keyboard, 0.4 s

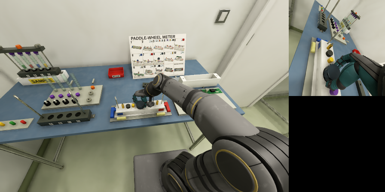R -21 462 374, 0 100 0, -82 0 57, 47, tips 13 9 104, 20 68 105, 5 68 105. Base. Head -7 47. Camera 529, 0 73 68, 100 0 0

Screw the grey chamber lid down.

> e8 x18 thumb 1 10 -1 index 0 -3 0 middle 0 -3 0
